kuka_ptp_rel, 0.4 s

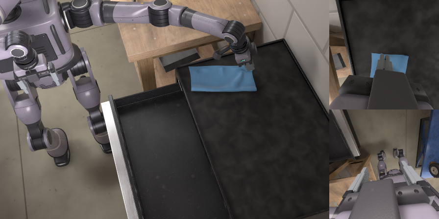R joints 125 -2 -88 80 -56 97 -95, 335 64 1141, 0 0 -100, 0 -100 0, 94. L joints 96 71 -79 33 65 -81 33, 391 801 1004, 12 37 -92, 95 -30 0, 3. Torso joints 354. Camera 1153 314 2187, -50 9 -86, 27 96 -5

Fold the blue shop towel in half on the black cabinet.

R: PTP_REL {A1 0.04, A2 -0.08, A3 0.02, A4 -0.02, A5 0.01, A6 0.00, A7 0.04}
L: PTP_REL {A1 -3.81, A2 1.45, A3 0.45, A4 1.27, A5 2.41, A6 1.98, A7 1.49}
L: GRIP(20.0)
